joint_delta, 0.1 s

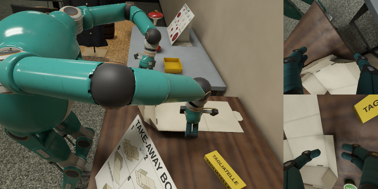R joints 118 53 -110 76 -60 52 -50, 620 -149 84, 12 23 -97, -6 -97 -24, 50, tips 0 -33 133, 12 34 136, -12 33 135. L joints 97 64 -75 112 101 -77 -62, 426 121 95, -15 -18 -97, 62 75 -23, 123, tips 0 71 146, 12 -69 147, -12 -70 147. Torso joints 426. Base. Camera 418 -649 637, 1 78 -63, 100 3 5

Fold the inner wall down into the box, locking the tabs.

R487517508518481489432494t500504499i500495498m500495498 L499500500500500500499500t500500500i500500500m500500500
